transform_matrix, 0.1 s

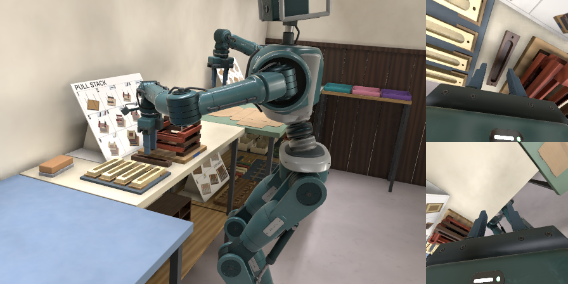R 292 -332 232, 0 0 -100, -79 -62 0, 45. L 470 139 59, -1 -6 -100, -9 -99 6, 45. Base. Camera 108 1356 493, 11 -95 -30, -99 -13 6
right matrix: 0.618 -0.786 0.004 0.292 -0.786 -0.618 -0.004 -0.332 0.006 0.000 -1.000 0.232; gripper: 0.045
left matrix: 0.996 -0.092 -0.006 0.470 -0.093 -0.994 -0.057 0.139 -0.001 0.057 -0.998 0.059; gripper: 0.045
base: 0.000 0.000 0.000

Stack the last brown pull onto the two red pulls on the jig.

right matrix: 0.617 -0.787 0.005 0.292 -0.787 -0.617 -0.007 -0.333 0.009 0.000 -1.000 0.233
left matrix: 0.981 -0.196 -0.011 0.479 -0.196 -0.978 -0.064 0.129 0.002 0.065 -0.998 0.048
